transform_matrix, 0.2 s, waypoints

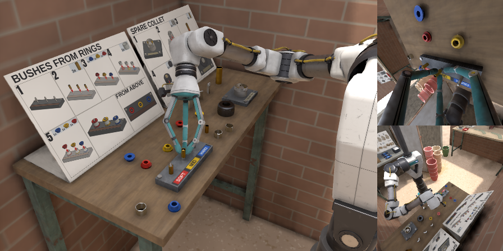R 441 55 46, -38 54 -75, -49 -80 -33, 15, tips 0 -13 200, 16 9 200, -9 4 200. Base. Camera 16 610 573, 50 -68 -54, -80 -60 0
matrix: 0.782 -0.494 -0.381 0.441 -0.245 -0.805 0.540 0.055 -0.573 -0.329 -0.750 0.046; gripper: 0.015; thumb: 0.000 -0.013 0.200; index: 0.016 0.009 0.200; middle: -0.009 0.004 0.200
base: 0.000 0.000 0.000

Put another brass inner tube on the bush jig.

matrix: 0.781 -0.494 -0.382 0.441 -0.245 -0.805 0.540 0.055 -0.574 -0.328 -0.750 0.047; gripper: 0.016; thumb: 0.000 -0.014 0.200; middle: -0.011 0.005 0.200
